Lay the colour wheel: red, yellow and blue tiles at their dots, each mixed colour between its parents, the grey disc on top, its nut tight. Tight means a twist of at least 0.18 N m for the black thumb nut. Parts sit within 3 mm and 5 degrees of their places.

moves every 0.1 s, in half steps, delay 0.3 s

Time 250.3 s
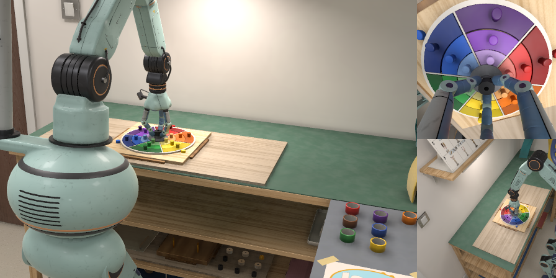C521 R460665705500600500599500512023t500481646i517510646m484511646e445527665

R499500498500610500500
R499500498500610500500i487494493m511488493
R500500500500610500500
R500500500500606500500
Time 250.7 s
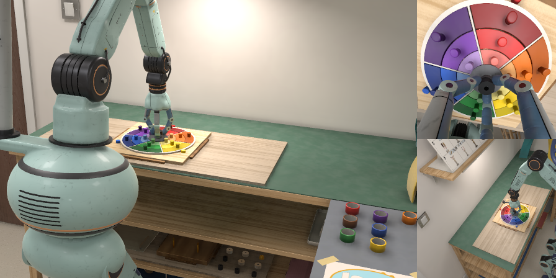C521 R460665705500600500566500425023t500480646i517510646m484510646e445527665

R498500501500584500500
R498500501500554500500
R500500500500528500500
hold
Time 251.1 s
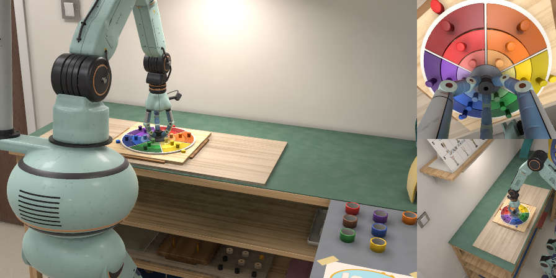C521 R460665705500600500496500400023t500480646i517510646m483510646e445527665

Rt500510496i490495496m509490495
Rt500508497i492496497m507491496
Rt500506498i494497498m506493497
Rt500502499i498499499m502498499
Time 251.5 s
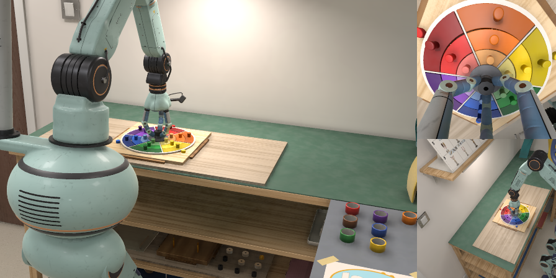C521 R460665705500600500484500401023t500480647i517510646m483510646e445527665

R498502501t500499500i501500500m499500500
Rt500497500i502501500m498501500
R500502500500496500500t500496500i503502500m496502500
R500502500500480500500
R500500500500460500500
R500498500500430500500t500499500m498501500
R500500500500402500500t500499500i501500500
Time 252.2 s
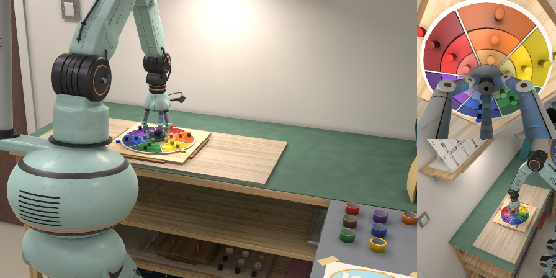C521 R460666705500600500491500400032t500476647i520512646m480512647e445527666

R500500500500390500500i501500500
R500500500500390500500
R500498500500388500500
R500500500500392500500i501501500
